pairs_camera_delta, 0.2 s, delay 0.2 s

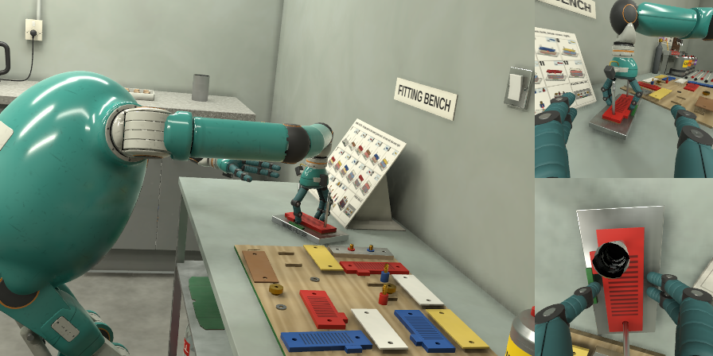R 119 110 1874, -11 97 24, 79 -6 61, 63, tips 0 -41 145, 12 39 147, -12 39 147. L -16 -9 1933, 82 30 -48, -54 15 -83, 126, tips 0 75 145, 12 -74 147, -12 -74 147. Base. Camera 583, 11 -97 -24

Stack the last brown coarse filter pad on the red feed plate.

R: position x=+5 y=-52 z=-14 grip=+5 thumb thumb_x=+0 thumb_y=-3 thumb_z=+0 index index_x=+0 index_y=+2 index_z=+0 middle middle_x=+0 middle_y=+2 middle_z=+0 | L: position x=+0 y=+0 z=+0 | base forward=+0 left=+0 turn_left=+0.0
